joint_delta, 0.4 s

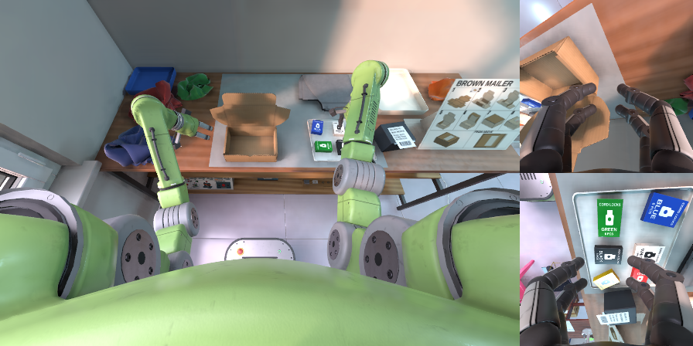R joints 14 11 63 36 42 -138 36, 570 -359 135, 0 -17 -98, 100 0 0, 62, tips 18 -39 146, 18 39 147, -18 39 147, -18 -39 147. L joints 15 -10 53 82 65 -125 -77, 566 232 149, 46 -25 -85, 42 90 -4, 29, tips 18 23 147, 18 -23 147, -18 -23 147, -18 22 147. Torso joints 699. Base. Head 0 64. Camera 95 0 724, 44 0 -90, 0 -100 0

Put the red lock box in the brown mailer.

R500499501501500499501501t500500500i500500500m500500500r500500500 L541452524530538468491501t500500500i500501500m500501500r500500500 B524482500
